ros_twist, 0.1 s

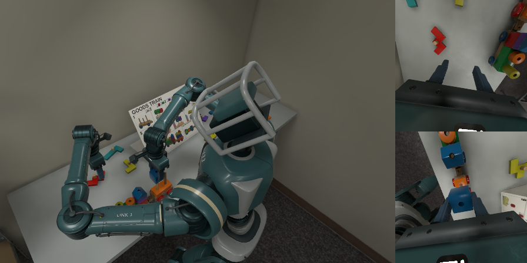R 309 95 168, 0 0 -100, 98 -22 0, 44. L 510 229 165, 0 0 -100, -98 20 0, 58. Base. Camera -111 532 938, 37 -65 -66, -83 -55 8

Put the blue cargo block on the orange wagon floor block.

right_twist: {linear: {x: 0.001, y: 0.000, z: -0.039}, angular: {x: 0.00, y: 0.00, z: 0.00}}
right_gripper: {position: 0.035}
left_twist: {linear: {x: 0.000, y: 0.000, z: 0.000}, angular: {x: 0.00, y: 0.00, z: 0.00}}
left_gripper: {position: 0.058}
cmd_vel: {linear: {x: 0.000, y: 0.000}, angular: {z: 0.00}}
